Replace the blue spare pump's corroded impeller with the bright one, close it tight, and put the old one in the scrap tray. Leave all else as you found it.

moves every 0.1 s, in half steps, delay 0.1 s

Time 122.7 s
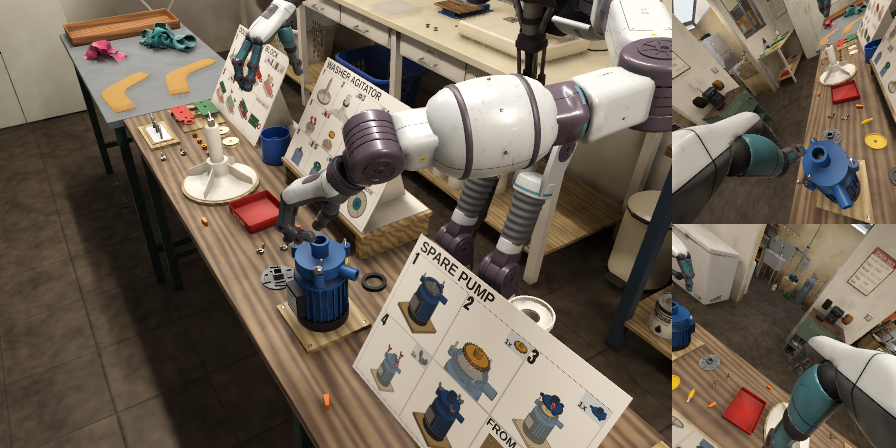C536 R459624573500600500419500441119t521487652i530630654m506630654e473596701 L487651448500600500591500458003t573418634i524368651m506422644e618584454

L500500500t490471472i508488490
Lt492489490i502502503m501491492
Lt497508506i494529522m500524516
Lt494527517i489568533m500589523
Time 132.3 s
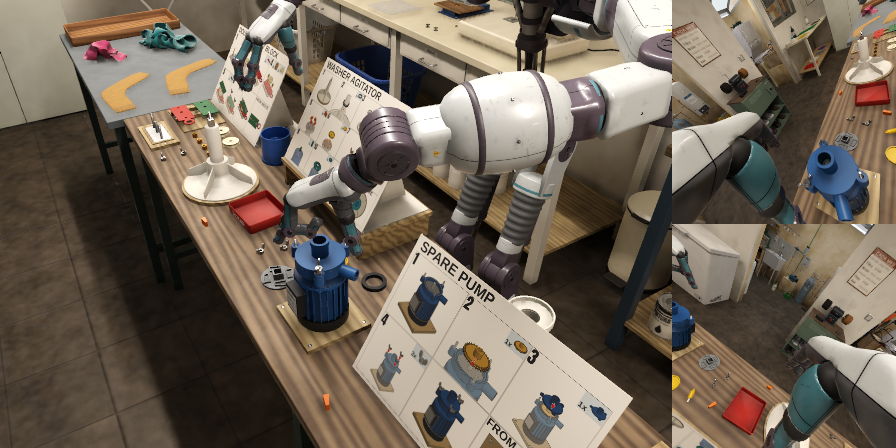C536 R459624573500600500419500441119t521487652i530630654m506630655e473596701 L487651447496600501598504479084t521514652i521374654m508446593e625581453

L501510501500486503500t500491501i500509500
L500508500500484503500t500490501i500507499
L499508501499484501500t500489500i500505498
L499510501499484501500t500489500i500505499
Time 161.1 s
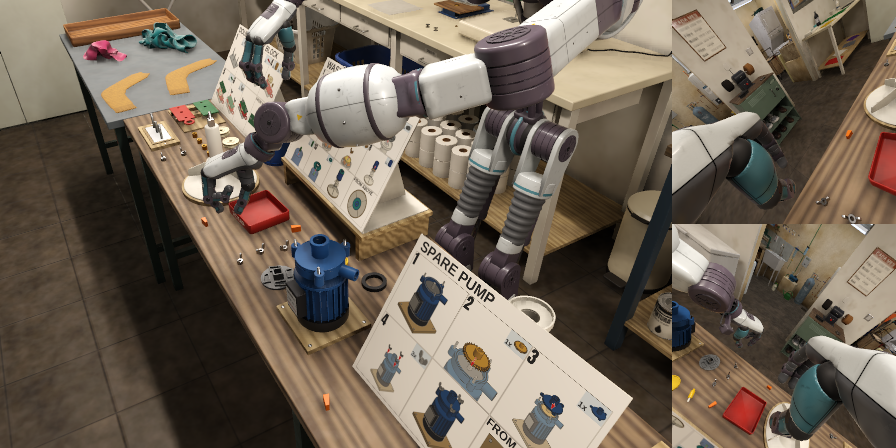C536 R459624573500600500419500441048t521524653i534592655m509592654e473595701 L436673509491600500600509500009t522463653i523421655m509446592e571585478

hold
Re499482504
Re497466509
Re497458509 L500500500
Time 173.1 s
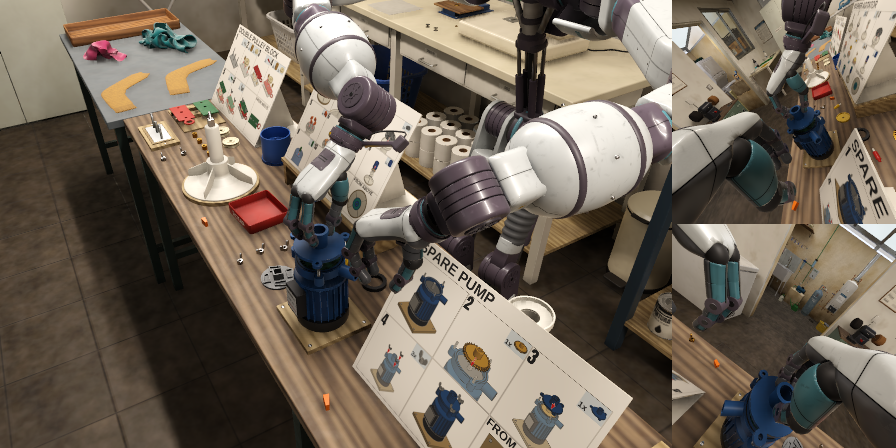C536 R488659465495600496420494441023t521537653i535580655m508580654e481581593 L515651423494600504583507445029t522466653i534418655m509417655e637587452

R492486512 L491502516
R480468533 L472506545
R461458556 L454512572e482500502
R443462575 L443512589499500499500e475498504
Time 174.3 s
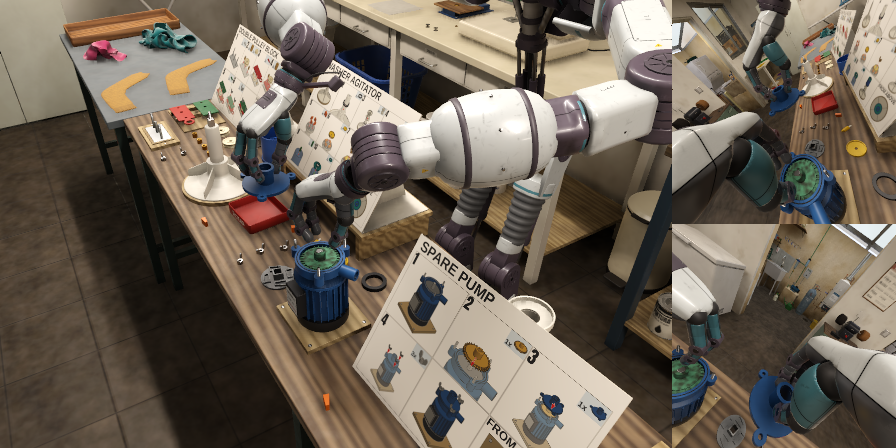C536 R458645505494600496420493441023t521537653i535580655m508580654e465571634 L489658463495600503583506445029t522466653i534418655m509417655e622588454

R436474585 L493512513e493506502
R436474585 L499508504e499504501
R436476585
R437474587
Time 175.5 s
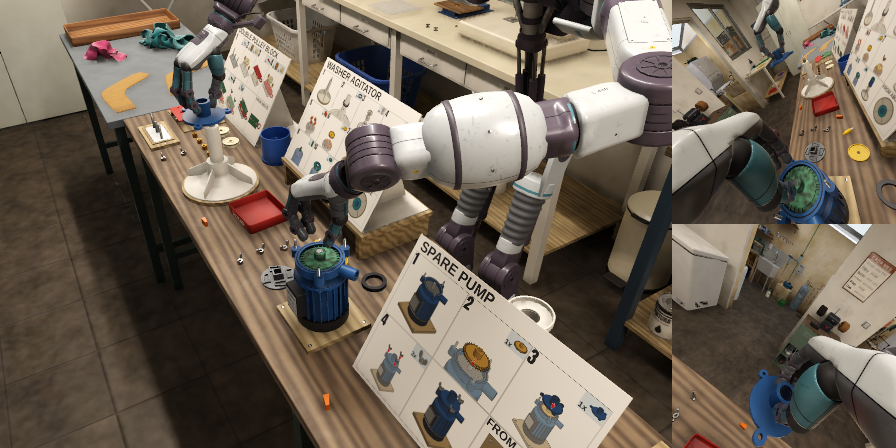C536 R417631559494600496420493441023t522537653i535580655m508580654e467567687 L487660465494600503583507445029t522466653i534418655m509417655e620589455

R447480574e517500552
R456480561e514500541
R466482545e511498529
R477490533t503527491i496483494m500488495
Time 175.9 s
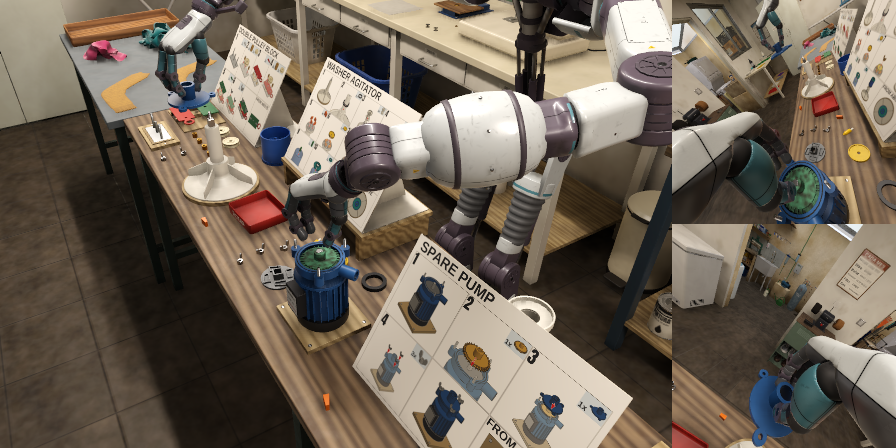C536 R407628573495600496420493441023t522537653i535580655m508580654e471566698 L487660465494600503583507445029t522466653i534418655m509417655e620590455

R486490520
hold
R500496503
hold
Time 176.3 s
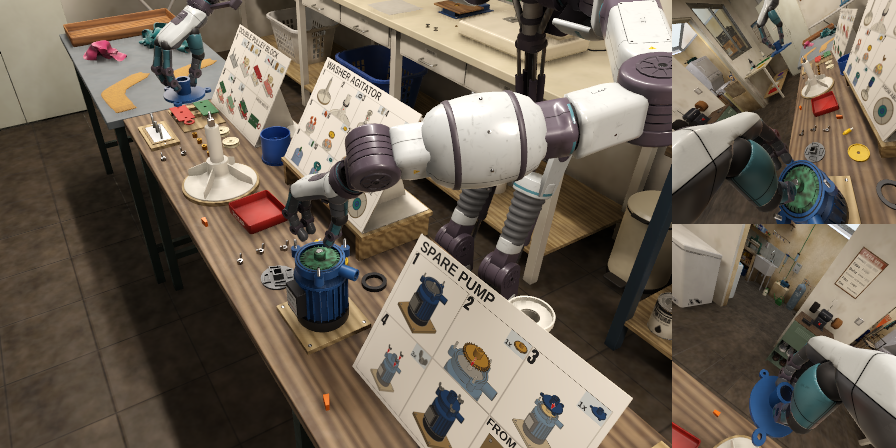C536 R404627577495600496420493441023t522537653i534580655m508580654e472567702 L487660465494600503583507445029t522466653i534418655m509417655e620590455

hold
hold
hold
L501498501
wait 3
L503524500
L503548500
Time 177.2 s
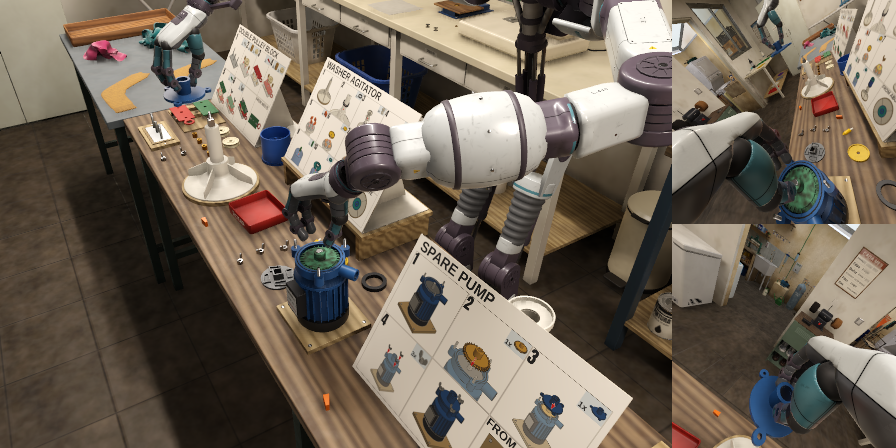C536 R404627577494600496420493441023t522537653i534580655m508580654e472567702 L487660465494600503583507445029t522466653i534418655m509417655e620590454

L504554501
L500536500e496512504
L500516500
hold
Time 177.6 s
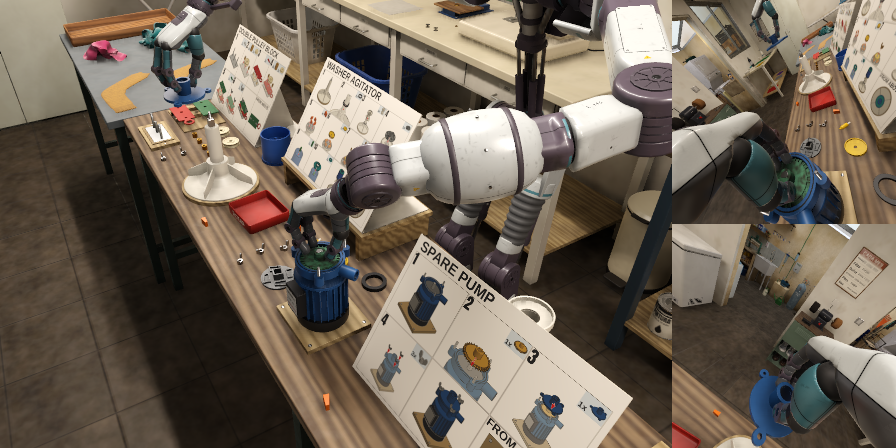C536 R404627577494600496420493441023t522537653i534580655m508580654e472566701 L487669465494600504583507445029t522467653i534418655m509417655e619594455

hold
hold
Lt501500501i500502500m500503500
Lt501496501i500505500m500506500
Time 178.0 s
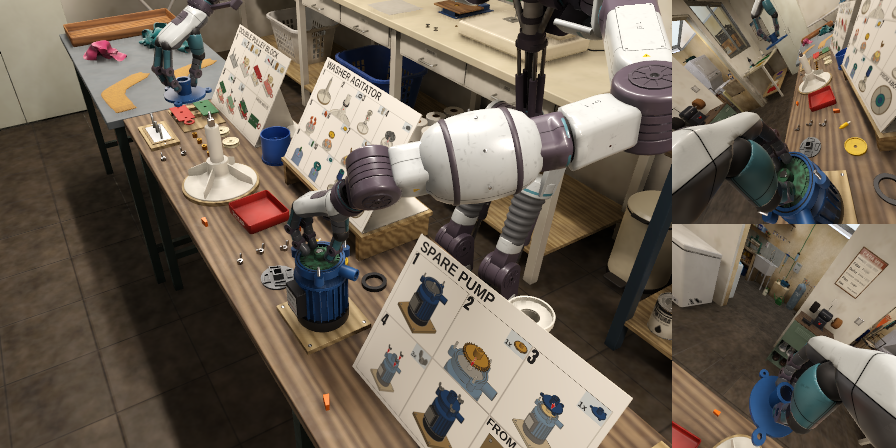C536 R404627577494600496420493441023t522537653i534580655m508580654e472566701 L487669466494600503583507445029t521466653i534418655m509417655e619594455

Lm500506499
Lt500495500i500505500m500506499
Lt500493500i500505500m500506500
Li500505500
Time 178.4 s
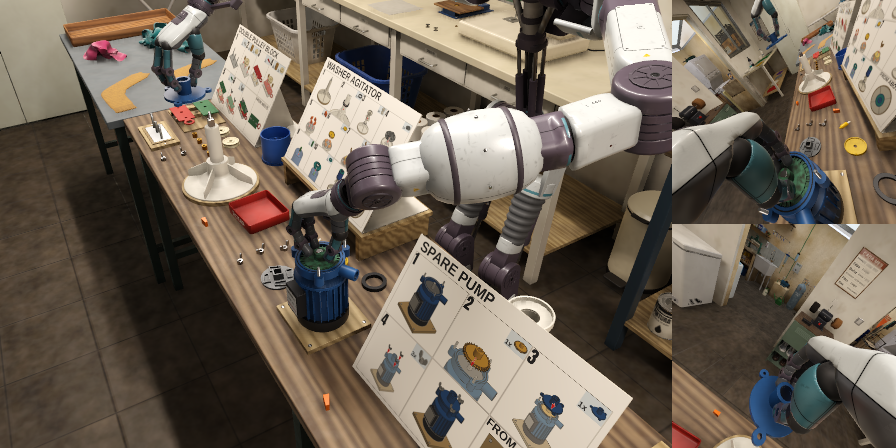C536 R404627577494600496420493441023t522537653i534580655m508580654e472566701 L487669465495600503583506445021t521464654i534423655m509424654e619594455

Lt500499499i500505500m500505500
Lt500499499i500505500m500500499
Li500506500
Li500506500
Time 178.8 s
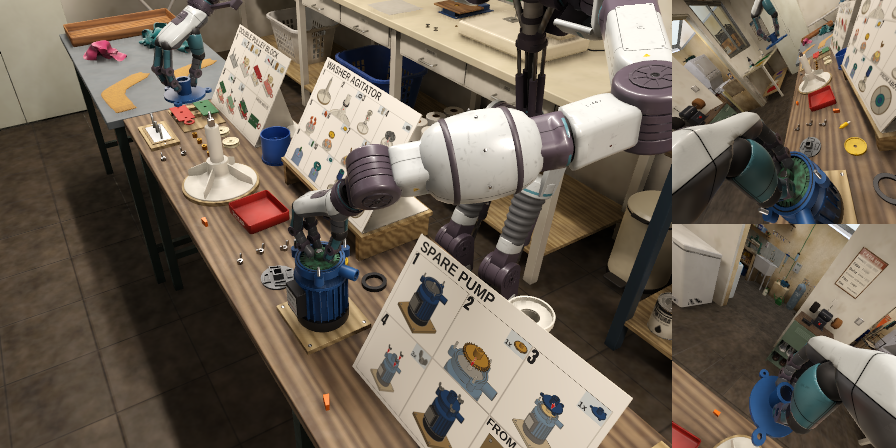C536 R404627577494600496420493441023t522537653i534580655m508580654e472566701 L487669466495600503583506445015t521464654i534429655m509428655e619594455

Lt501493499i499502499m500503500
Lt501486496i499504497m500506498
Lt502480494i498506496m499509496
L500494500t502480494i498508497
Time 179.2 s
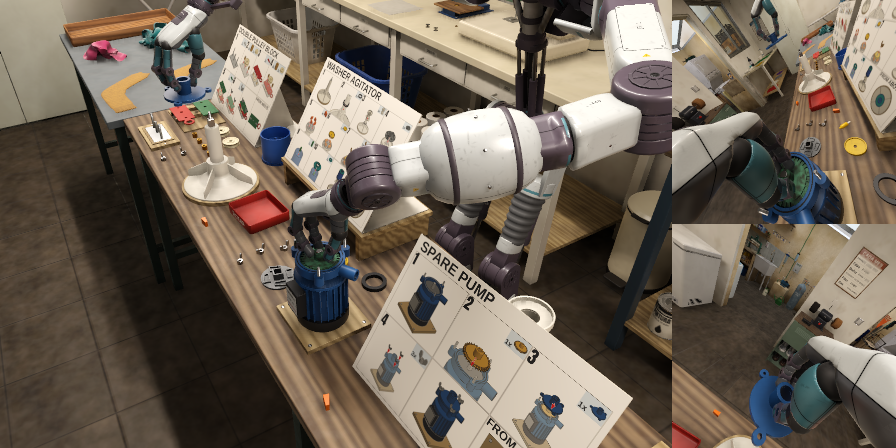C536 R404627577494600496420493441023t522537653i534580655m508580654e472566701 L487669466495600503583506445013t521463654i534431655m509428655e619594455

L500480500
L500462500
L499450501m500508497
L500454503
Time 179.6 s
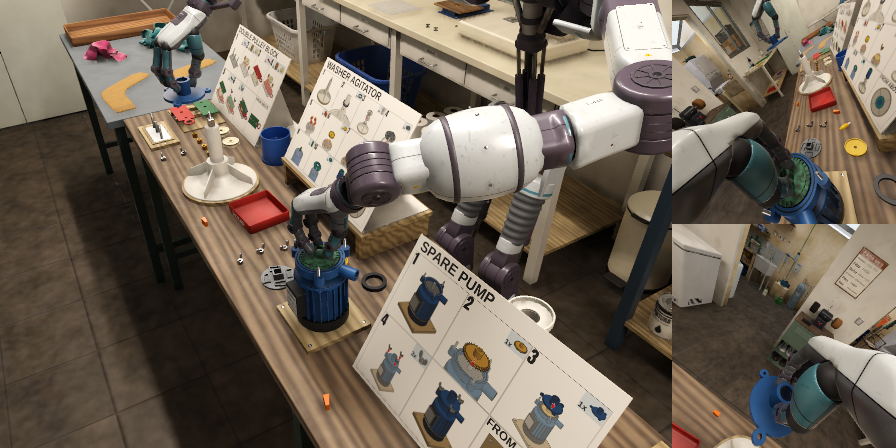C536 R404627577494600496420493441023t522537653i534580655m508580654e472566701 L487666465495600503583506445011t521461653i533431655m508428654e620593455

L500466503
L500480500
hold
Rt502527491 L501498499
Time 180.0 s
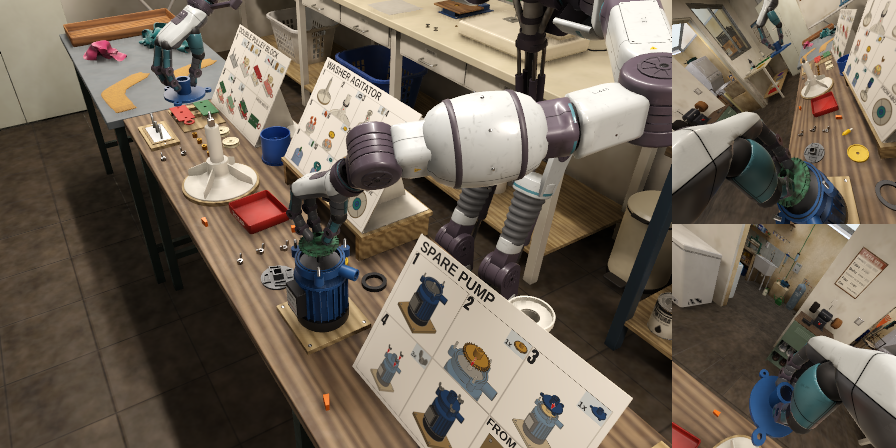C536 R404627577494600496420493441023t522537653i534580655m508580654e472566701 L487659466494600503583507445011t521461653i533431655m509428654e621590455

hold
hold
hold
L495472514e496480499
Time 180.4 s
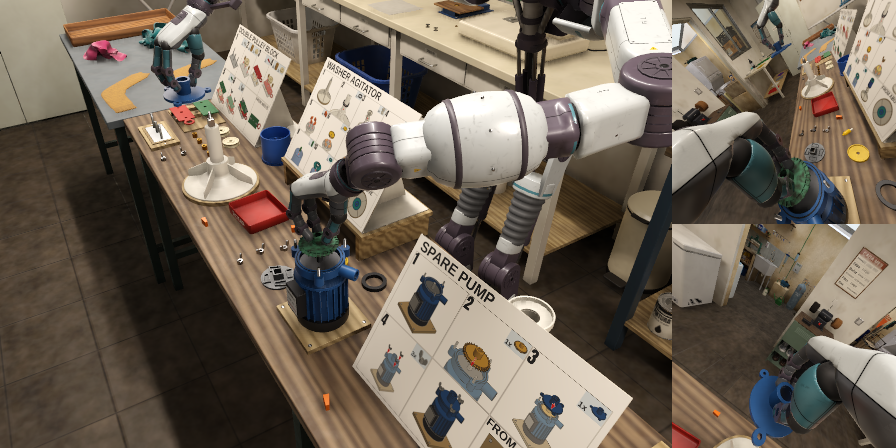C536 R404627577494600496420493441023t522537653i534580655m508580654e472566701 L487659465494600503583507445011t521461653i533431655m509428654e621590455

L487452531e490470499
L473464563e477476503
L467506587e465496508
L459534599e454508511
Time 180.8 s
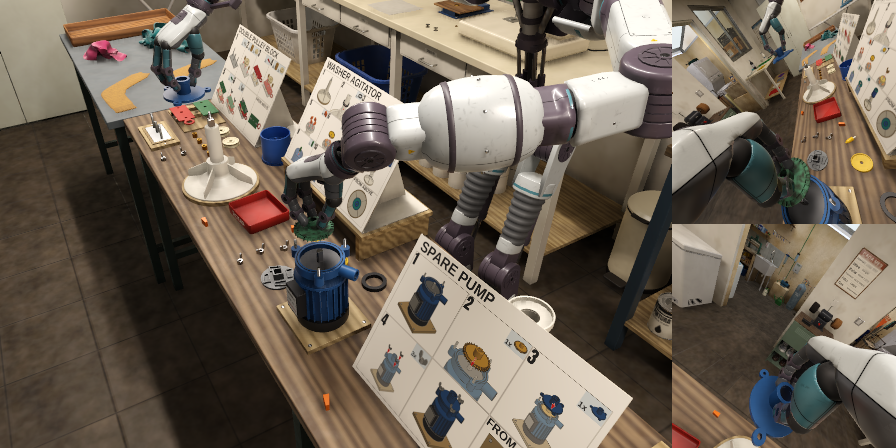C536 R404627577494600496420493441023t522537653i534580655m508580654e472566701 L483653474494600504583507445011t521461653i533431655m509428654e616586455

L457536595t501483495m499509496e451510514
L457536595e448508517
L460536594e445510520
L462540596e443512523
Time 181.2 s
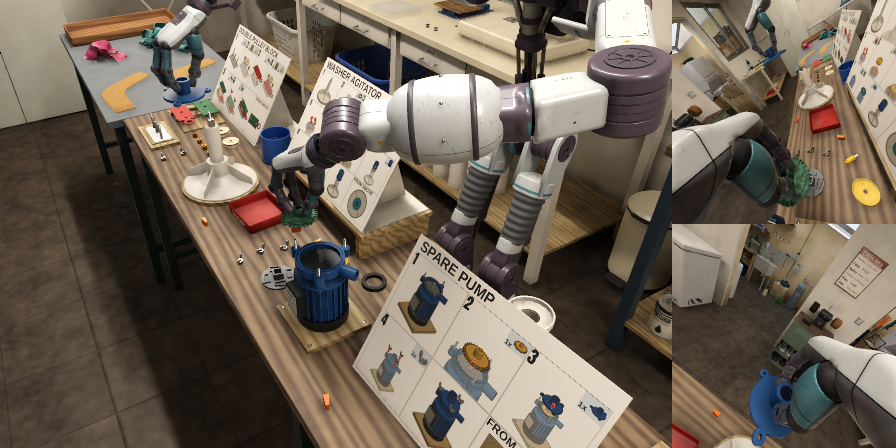C536 R404627577494600496420493441023t522537653i534580655m508580654e472566701 L475661492495600504583506445011t521461653i533431655m508428654e608587458

L460540594e440512526
L459538593e437510529
L459540593e437512531
L460538594e436512533
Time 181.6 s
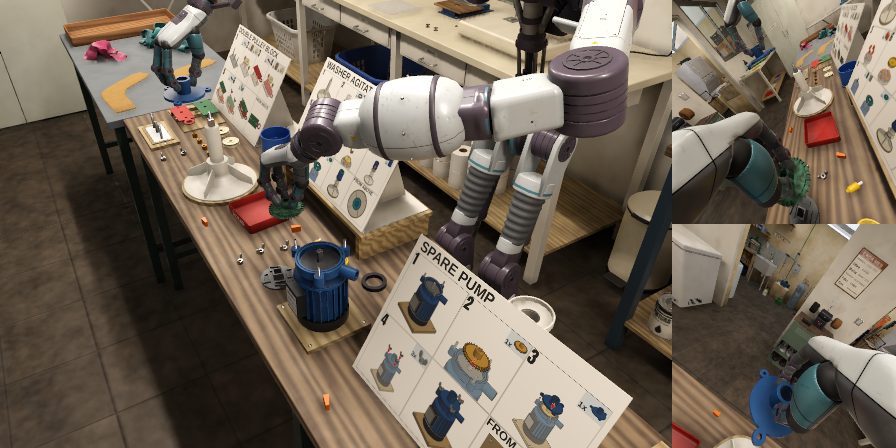C536 R404627577494600496420493441023t522537653i534580655m508580654e472566701 L465670514495600504583506445011t521461653i533431655m508428654e592590465

L460536594e435512537
L460538594e435514543
L459536593e433514547
L459538593e433516550
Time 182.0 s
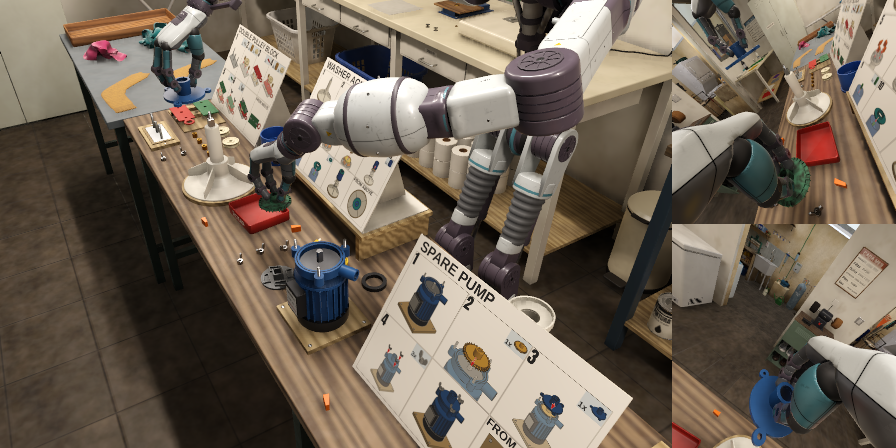C536 R404627577494600496420493441023t522537653i534580655m508580654e472566701 L456679534495600504583506445011t521461653i533431655m508428654e578593474

L460542592e436520553
L460540589e439522555
L463538580e445522555
L472542567e456526549
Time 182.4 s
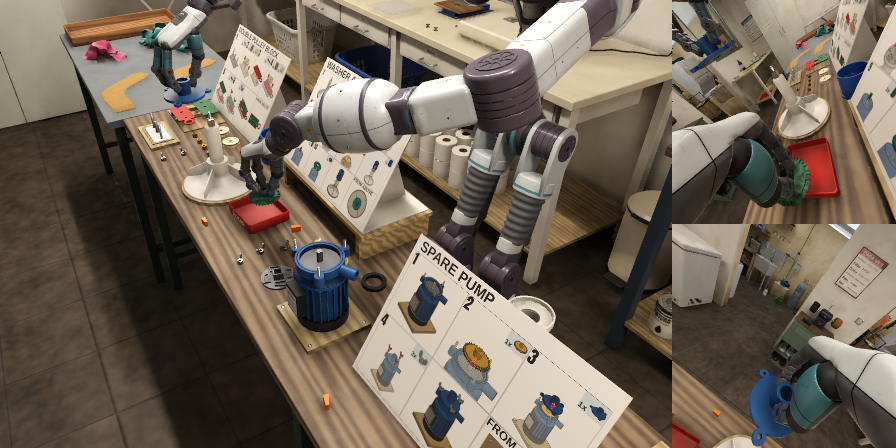C536 R404627577494600496420493441023t522537653i534580655m508580654e472566701 L449687550495600504583506445011t521461653i533431655m508428654e567597483

L482540549e470526538
L491534524e484522523
L497528509e495518511
Rt501527491m500489496 L500516500e499510504
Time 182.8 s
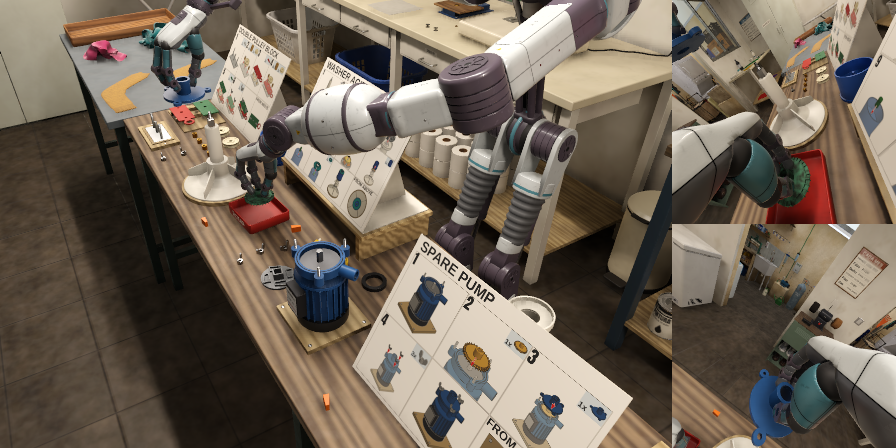C536 R404627577494600496420493441023t522537653i534580655m508580654e472566701 L444695561495600503583506445011t521461653i533431655m508428654e560602491

Le500502500
hold
hold
L496518499
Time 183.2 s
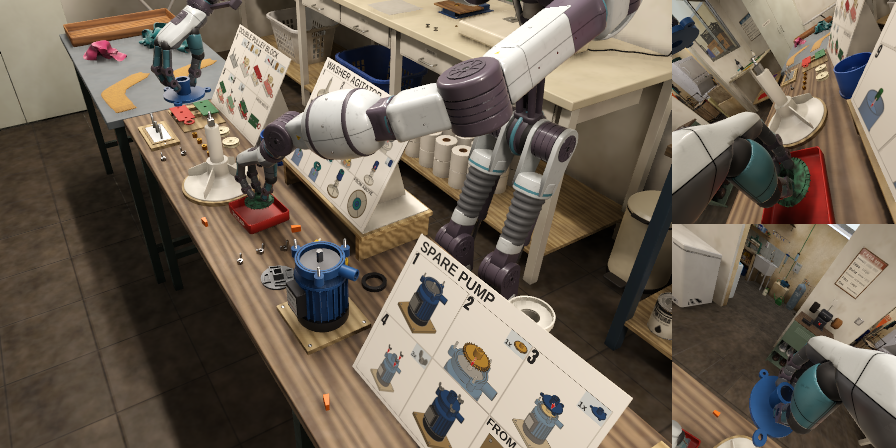C536 R404627577494600496420493441023t521537653i534580655m508580654e472566701 L444698561494600504583507445011t521461653i533431655m508428654e560604492

L491536497
L496546499
L499534499t500483495m500510495e497520511
L500524500e497512509
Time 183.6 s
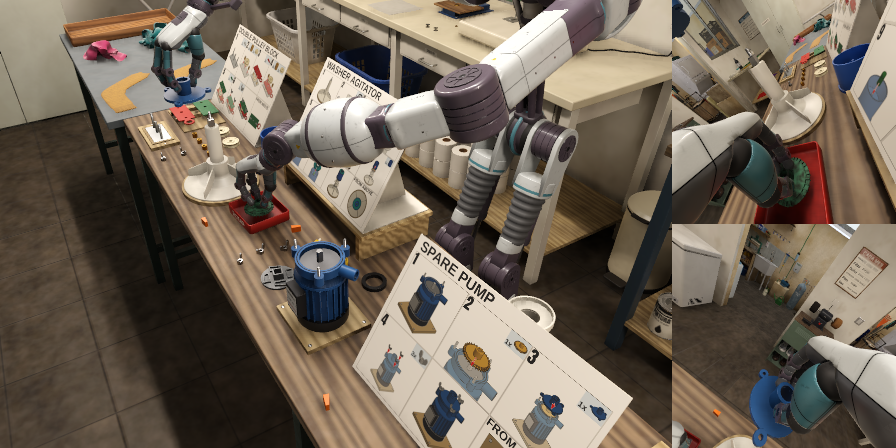C536 R404628577495600496420493441023t521537653i534580655m508580654e472567701 L443704561495600504583506445011t521461653i533431655m508428654e559609494

L501514501e499508507
L503508500e500506503
hold
hold
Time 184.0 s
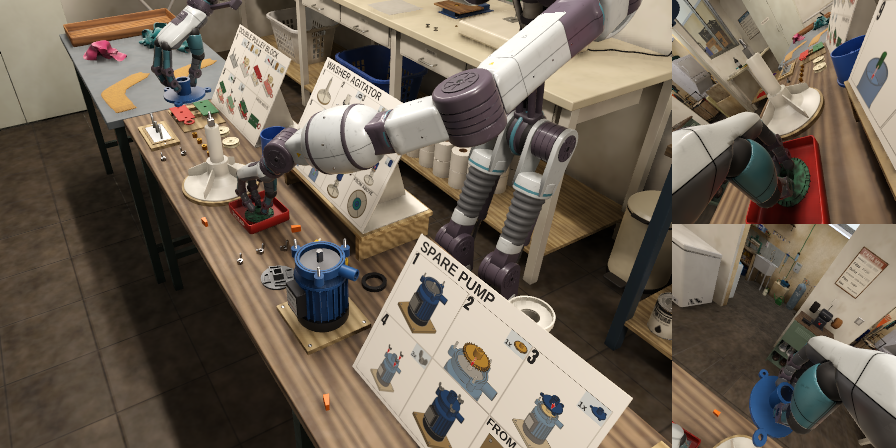C536 R404627577494600496420493441023t521537653i534580655m508580654e472566701 L443708561494600504583507445011t521461653i533431655m509429654e559611495

hold
L501500501t500487497i499506498m500507497
Lt500496499i500502499m500502499
Lt500501500i500499500m500499500
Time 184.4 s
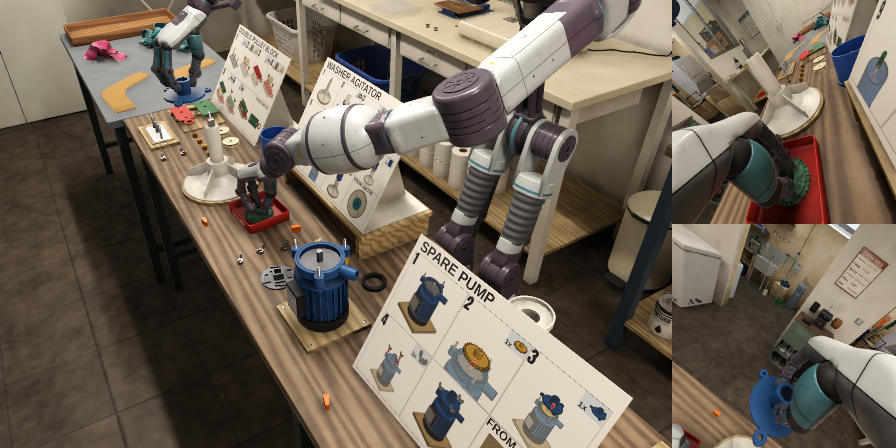C536 R404627577494600496420493441023t521537653i534580655m508580654e472566701 L443708561494600504583507445012t521462653i534431655m509428654e559611495

hold
Li499499500
Lt500501500i500499500m500499500
Lt500503500i500497500m500497500
Lt500507500i500491500m500491500
Lt501509500i500488500m500489500
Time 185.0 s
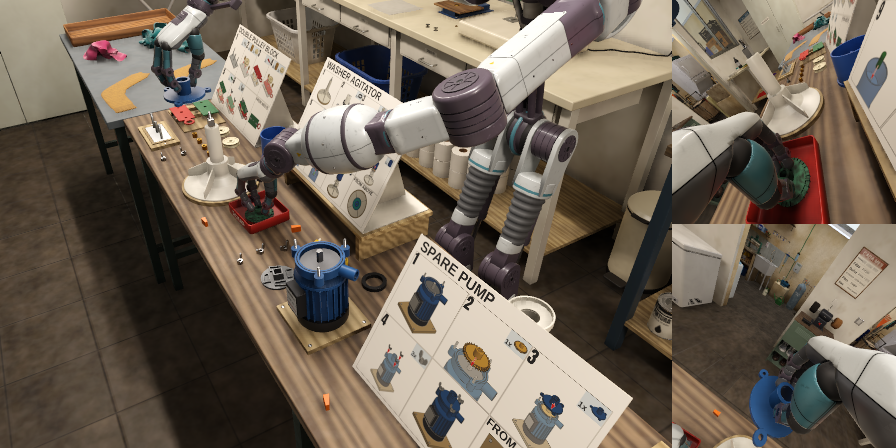C536 R404627577494600496420493441023t521537653i534580655m508580654e472566701 L443708561494600503583507445017t521464653i534428655m509425654e559611495

Lt501508500i500492500m500494500
Lt501506500
Lm500501500
hold
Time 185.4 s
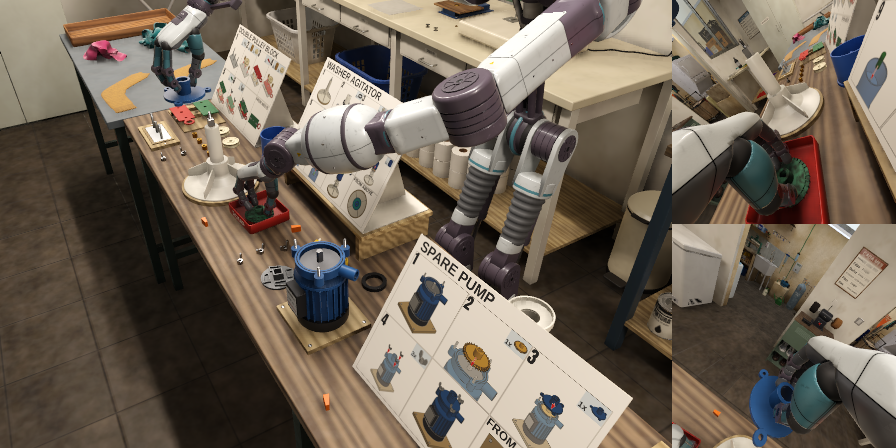C536 R404627577494600496420493441023t521537653i534580655m508580654e472566701 L443708561494600503583507445034t522471653i534418655m509417654e559611495

Lt500501500
hold
Lt500500501
L500496500
L500482500t500499501
Rt503527491i497483494m501488495 L500462500t500498500
L499436499t500497500e501456482
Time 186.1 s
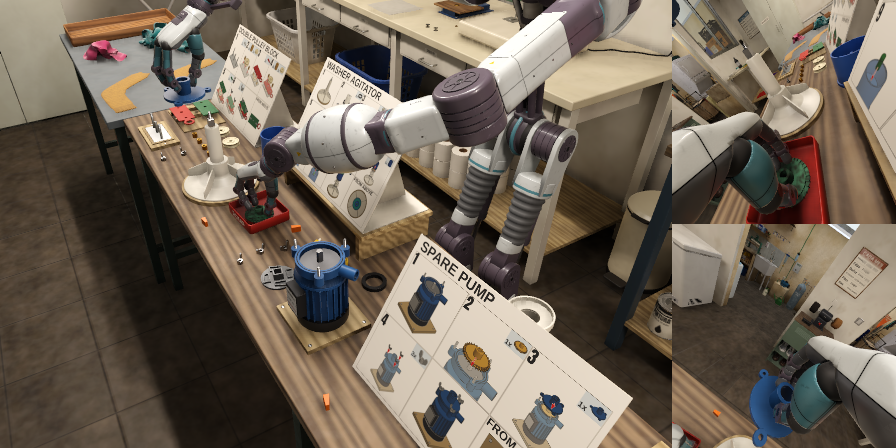C536 R404627577495600496420493441023t521537653i534580655m508580654e472566701 L443706561494600503583507445033t522471654i534418655m509417654e559609494

L500416500500496500500t500496500e501442479
L501402499500494500500e502432474
L503392500501492499500e505428474
L506388497501492499500e508428474
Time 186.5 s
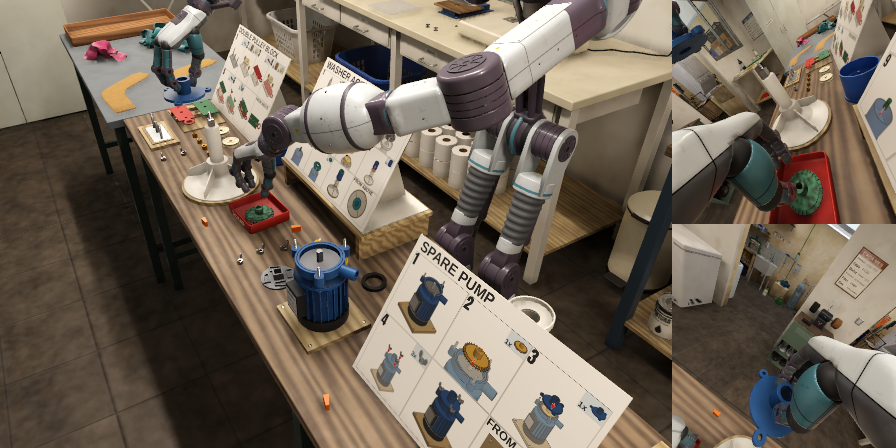C536 R404627577494600496420493441023t521537653i534580655m509580654e472566701 L443691561494600503584507447030t522467654i534418655m509417654e560599491

L511388494500490500500e515428473
L535402481500490500500e533432459
L560422469501490499500e552442448
L582450451501488499500e572458436
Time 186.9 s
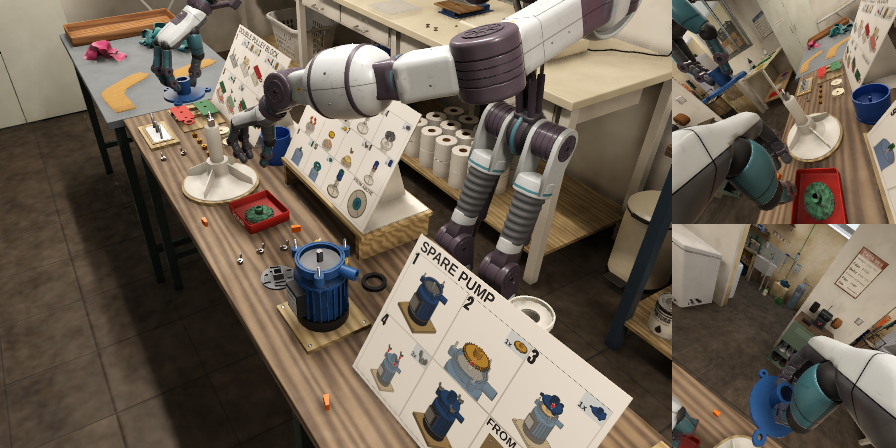C536 R404627577495600496420493441023t521537653i534580655m509580654e472566701 L447667558493600503588507453029t522467654i534418655m509417654e567581481

L595472444501488499500e585474434
L600488441501488499500e592488435
L600490444499488499500e595492441
L600492444500486497500e596494445
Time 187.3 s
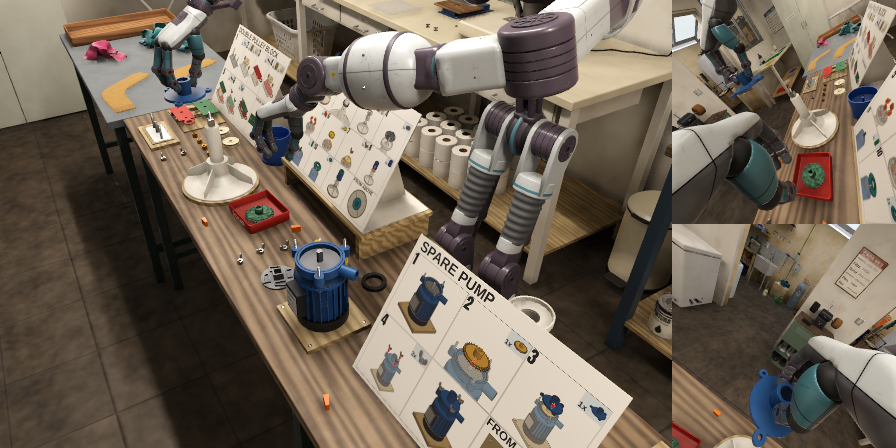C536 R404627577494600496420493441023t521537653i534580655m509580654e472566701 L464661548493600503592508461029t522467654i534418655m509417654e580578470

L599492445500486497500e599496451
L600492444500486497500e603496455
Rt504527491 L602490442500488500500e608496459
L602494439501486499500e612496463
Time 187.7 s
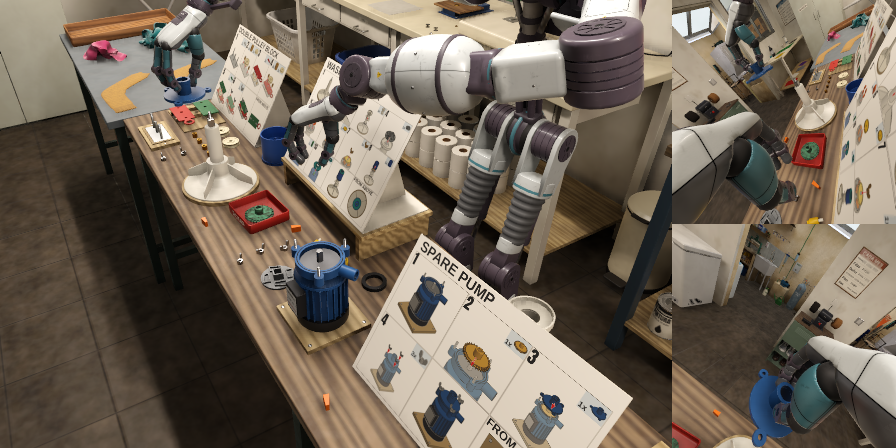C536 R404627577494600496420493441023t521537653i534580655m509580654e472566702 L484659537493600502595508470029t522467654i534418655m509417654e602577460

L602494439500486497500
L597490441500486497500
L599492442500486497500
L599494442500486497500e619494488
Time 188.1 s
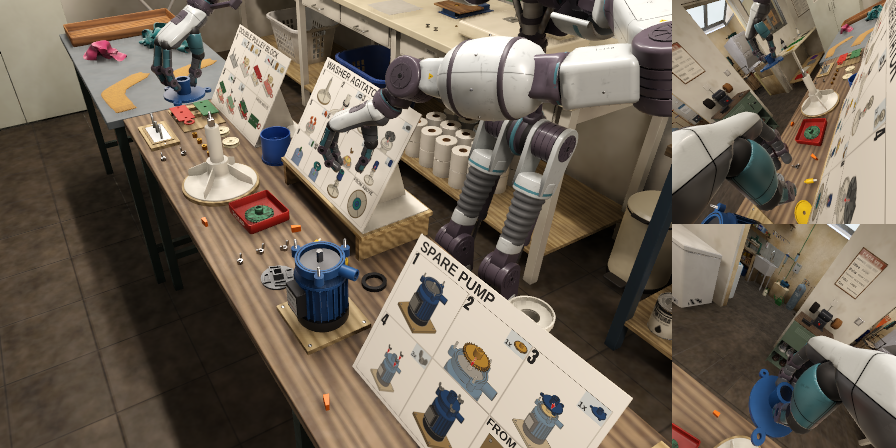C536 R404627577494600496420493441023t522537653i534580655m509580654e472566701 L508656523492600502598508481029t522467654i534418655m509417654e632577452

L596490442499488499500e622490494
L596488442499488499500e623492501
L599494442500486497500e629496506
L600504444501486499500e628502516
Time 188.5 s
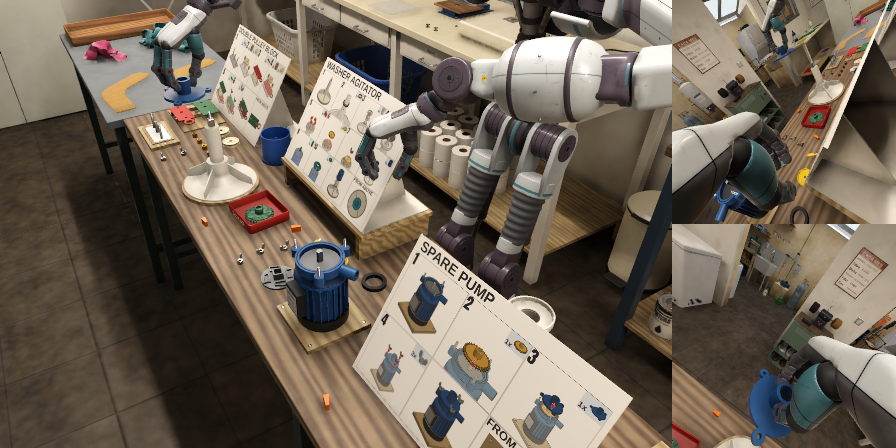C536 R404627577494600496420493441023t522537653i534580655m509580654e472566701 L525654512492600500599508489029t522467654i534418655m509417654e652576451

L593520445501488499500
L571554457500488497500
L545586473500488497500
L521608487499490499500
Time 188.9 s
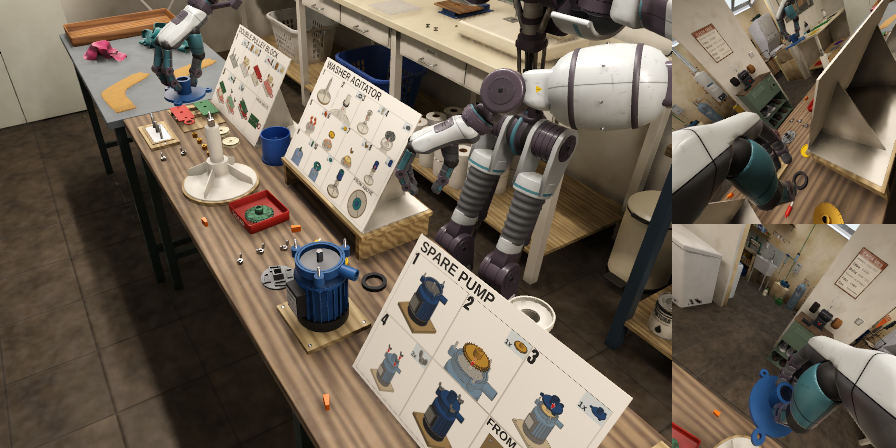C536 R404627577494600496420493441023t522536653i534580655m509580654e472566701 L544659502492600500600508499029t522467654i534418655m509417654e676578455

L506614494499490499500e479542496
L501610499500490500500e467542497
L500604500499492501500
L503590500499494501500
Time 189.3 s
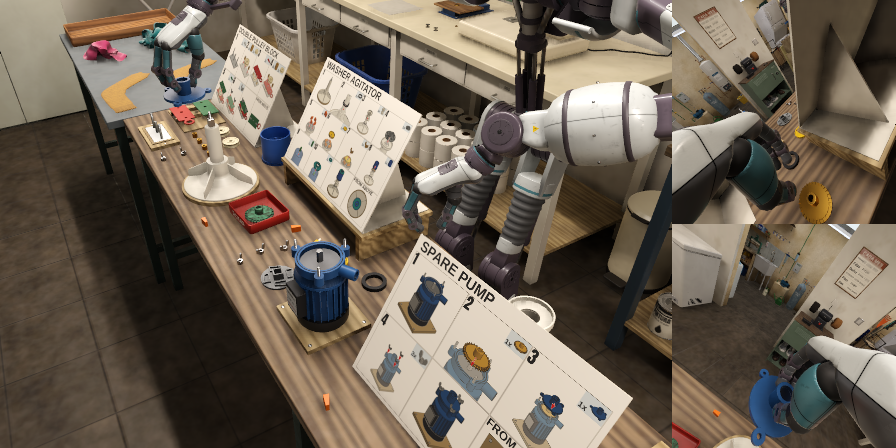C536 R404627577494600496420493441023t522536653i534580655m509580654e472566701 L546682500494600500600506507029t522467654i534418655m509417654e673587455

L501574501500494500500
L500550500
L500536500499498501500
L501518501
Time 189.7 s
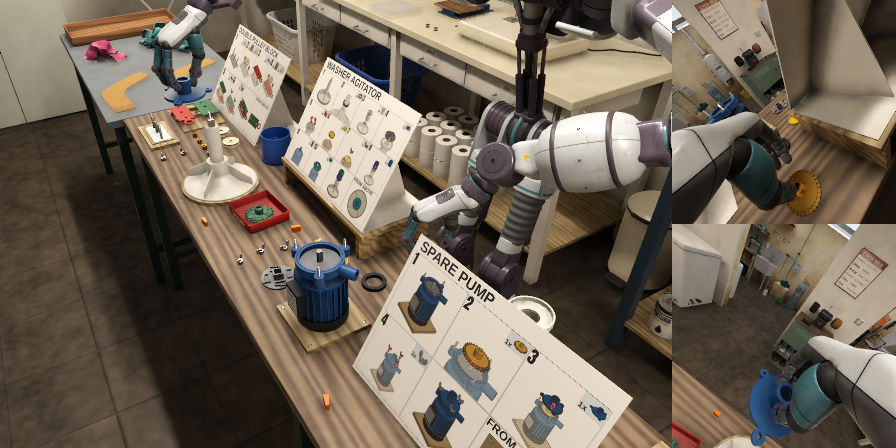C536 R404627577494600496420493441023t522536653i534580655m509580654e472566701 L547698500494600499599506511029t522467654i534418655m509417654e669596455

L501506501
hold
hold
L503526497500504500500
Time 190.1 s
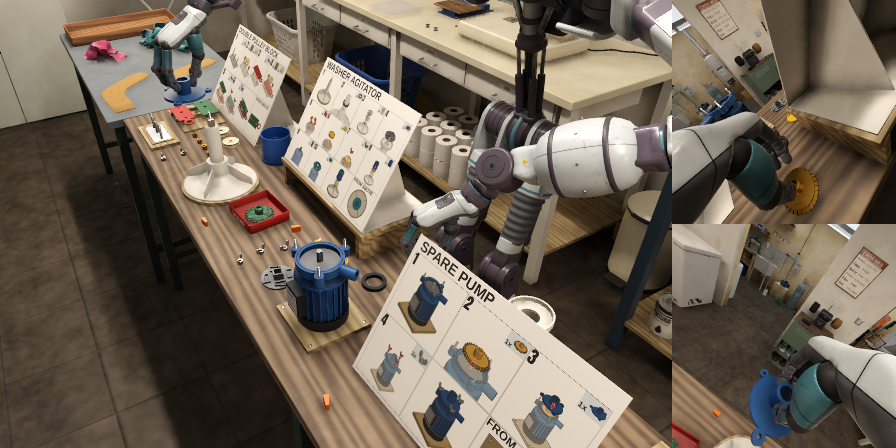C536 R404627577494600496420493441023t522536653i534580655m509580654e472566701 L547700500493600499599507511029t522467654i534418655m509417654e669597455

L503548494500506500500e487512499
L504552496500506500500
L500536497
L500518500
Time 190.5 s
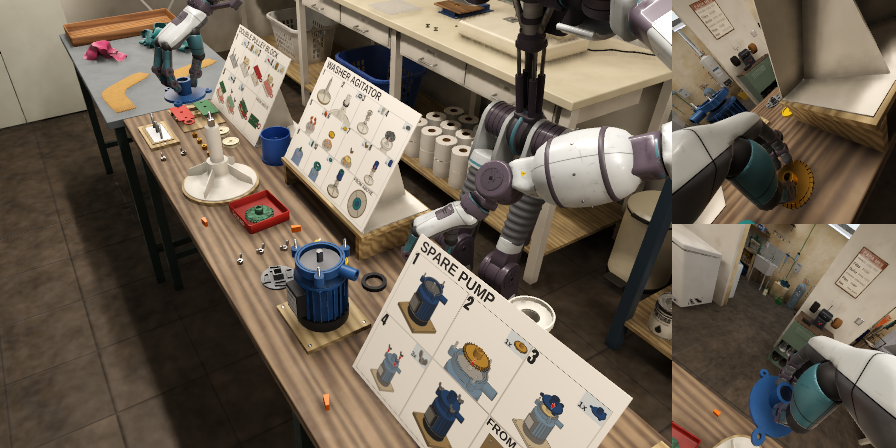C536 R404627577494600496420493441023t522536653i534580655m509580654e472567701 L547707499493600499599507508029t522467654i534418655m509417654e667599455

L501506501
Lt500499500
hold
Lt500498500i500502500m500502500
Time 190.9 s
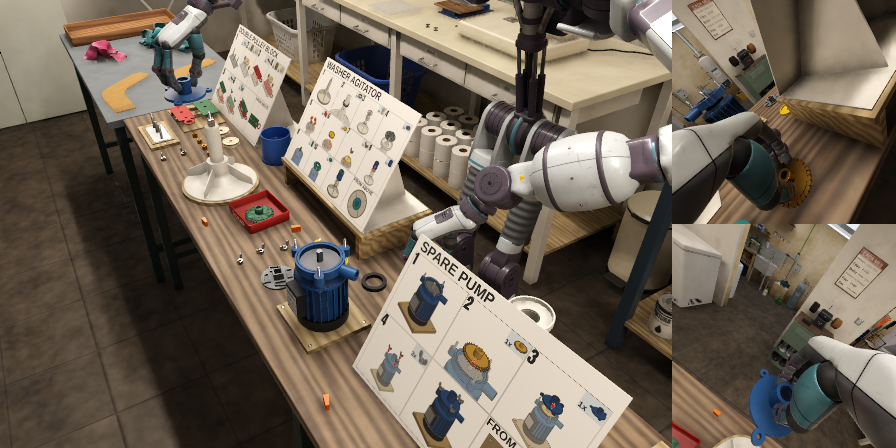C536 R404627577494600496420493441023t522536653i534580655m509580654e472566701 L547709499493600499600507507028t521466653i534418655m509417654e666600455

Lt501495500i500506500m500505500
hold
Lt501494500i500506500m500505500
Lt501499500i500506500m500505500
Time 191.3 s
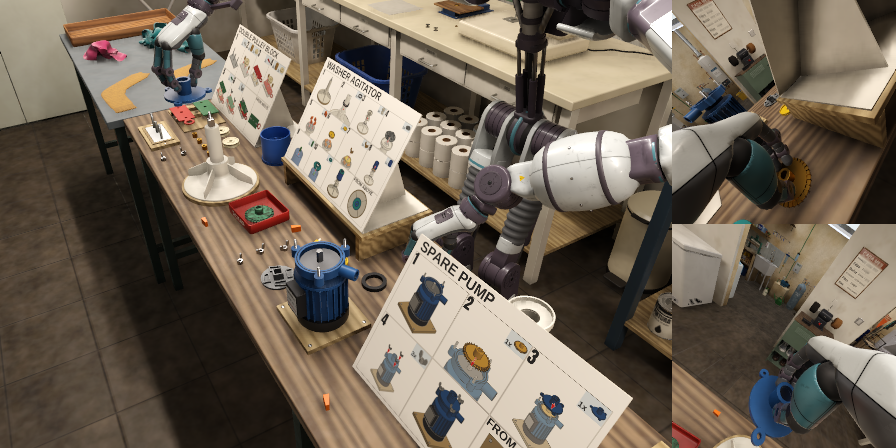C536 R404627577494600496420493441023t522536653i534580655m509580654e472566701 L547709499494600499600506507023t521465654i534423655m509421654e666600455

Li500506500m500505500
Li500506500m500505500
Li500506500m500505500
Li500501499m500505500
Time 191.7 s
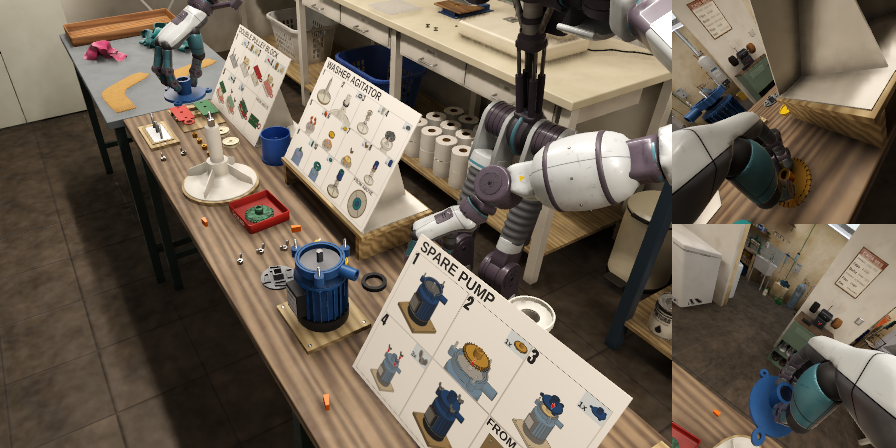C536 R404627577494600496420493441023t522536653i534580655m509580654e472566701 L547709499494600499600506507017t521465654i534429655m509427655e666600455

Lt501494499i499503499m500501500
Lt501487497i499506498m500503498
Lt502480495i498509497m499506496
L501504499t502479494i498510496m499508496
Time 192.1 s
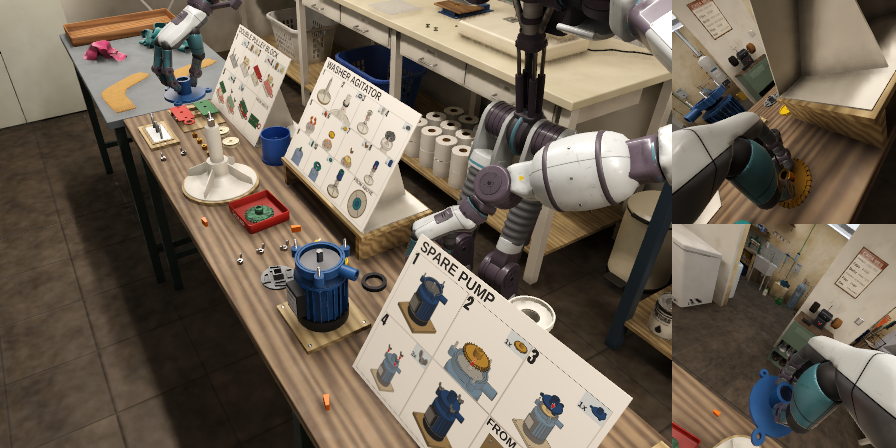C536 R404627577494600496420493441023t522536653i534580655m509580654e472566701 L547709499494600499600506507015t521465654i534431655m509429655e666600455

L501496499i498510496m499509496
L500484497
L499470499
L500460500
